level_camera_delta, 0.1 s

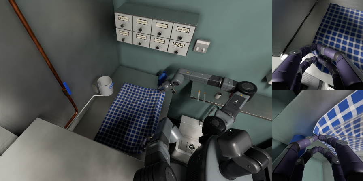R 248 994 841, -31 87 39, -78 0 -63, 0, tips 22 -7 177, 22 12 177, -22 7 178, -22 -6 178. L 74 987 308, -57 82 -2, -3 1 100, 0, tips 23 5 177, 22 -8 178, -22 -10 177, -22 9 177. Camera 1078, 1 77 64, 100 -1 0

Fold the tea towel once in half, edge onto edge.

R502447488503500502500t500517492i500474488m500473486r500526486 L493450489498499508500t500474485i500539476m500535480r500464479
